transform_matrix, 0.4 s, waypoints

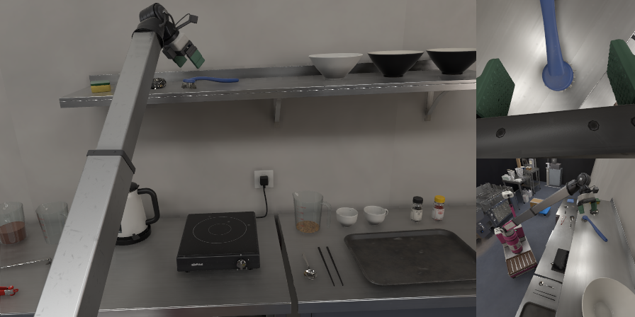R 879 614 703, 64 -5 -77, -7 -100 1, 94. Camera 43 -448 804, 66 68 -32, 70 -71 -4
matrix: 0.765 -0.068 0.641 0.879 -0.048 -0.998 -0.049 0.614 0.643 0.006 -0.766 0.703; gripper: 0.094

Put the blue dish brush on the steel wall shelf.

matrix: 0.764 -0.068 0.641 0.766 -0.049 -0.998 -0.047 0.549 0.643 0.004 -0.766 0.707
